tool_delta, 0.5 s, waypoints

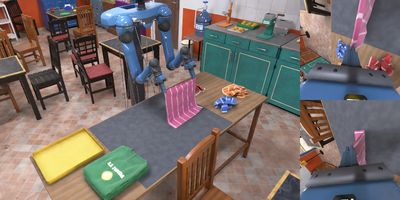R 75 894 1438, 32 87 -38, -56 50 66, 2. L 328 893 1653, 32 87 -38, -56 50 66, 2. Base. Camera 1981, -2 56 83, 100 3 0

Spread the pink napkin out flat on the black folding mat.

R499571520495500500503 L500573520496500500503 B500500500
